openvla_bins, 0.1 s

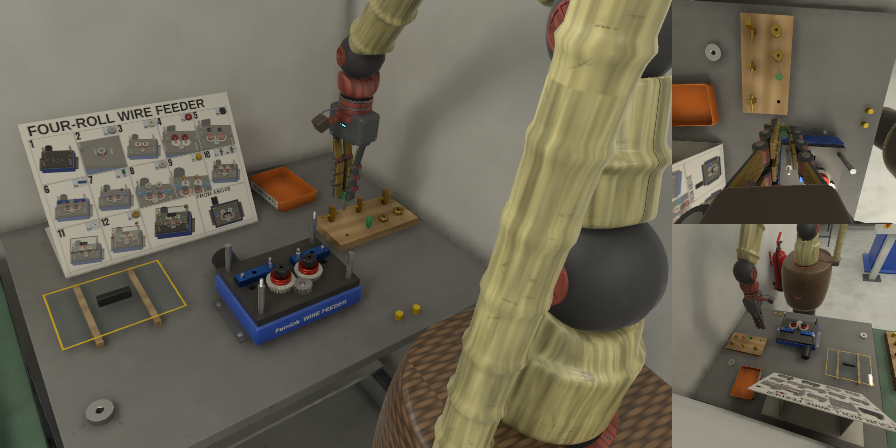R 21 -72 1105, -8 81 58, 65 48 -59, 12. Base. Camera 726, 8 -82 -57

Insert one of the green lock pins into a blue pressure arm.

122 127 110 128 128 128 15 128 128 128
